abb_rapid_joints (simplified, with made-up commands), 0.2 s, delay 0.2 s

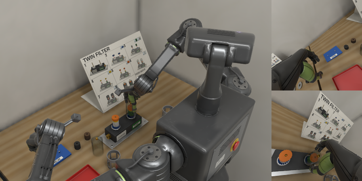R joints 109 27 -126 119 -122 77 -55, 460 -132 951, 0 0 -100, 90 -43 0, 58, tips 15 10 124, 23 83 125, 6 83 125, -10 40 66, -21 39 60. L joints 85 79 -83 125 62 -67 51, 444 317 1023, 0 0 -100, -100 1 0, 35, tips 15 -22 124, 24 -72 125, 7 -72 126, -10 -40 66, -21 -39 60. Torso joints 455. Base. Camera -261 610 1862, 53 -57 -62, -73 -69 1
T_ROB_R: MoveAbsJ [109.4,27.3,-126.0,119.2,-122.3,76.7,-54.8], v10, fine, tool0;
T_ROB_R: g_MoveTo 58.0;
T_ROB_R: Set_thumb [14.9,10.2,124.1];
T_ROB_R: Set_index [23.4,83.2,124.9];
T_ROB_R: Set_middle [6.1,83.1,125.0];
T_ROB_R: Set_ring [-10.3,40.4,66.1];
T_ROB_R: Set_little [-21.5,39.0,59.6];
T_ROB_L: MoveAbsJ [84.5,79.3,-82.7,125.4,62.1,-66.9,50.8], v10, fine, tool0;
T_ROB_L: g_MoveTo 35.4;
T_ROB_L: Set_thumb [15.3,-21.6,124.2];
T_ROB_L: Set_index [24.0,-72.1,125.3];
T_ROB_L: Set_middle [6.7,-72.0,125.6];
T_ROB_L: Set_ring [-9.8,-39.8,66.3];
T_ROB_L: Set_little [-21.5,-39.1,59.6];
Set_torso [454.7];
Set_base [0.0,0.0,0.0];

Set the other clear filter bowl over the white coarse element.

T_ROB_R: MoveAbsJ [109.4,27.5,-126.0,119.3,-122.3,76.7,-54.7], v10, fine, tool0;
T_ROB_R: g_MoveTo 58.1;
T_ROB_R: Set_thumb [14.4,10.4,124.1];
T_ROB_R: Set_middle [6.1,84.1,125.0];
T_ROB_R: Set_ring [-10.3,40.5,65.6];
T_ROB_R: Set_little [-20.8,39.1,58.9];
T_ROB_L: MoveAbsJ [84.6,79.3,-82.6,125.4,62.1,-67.0,50.9], v10, fine, tool0;
T_ROB_L: g_MoveTo 35.7;
T_ROB_L: Set_thumb [15.5,-21.2,124.2];
T_ROB_L: Set_index [23.9,-72.3,124.9];
T_ROB_L: Set_ring [-9.8,-39.8,66.5];
T_ROB_L: Set_little [-21.0,-39.3,58.9];
Set_base [0.0,-0.1,0.0];
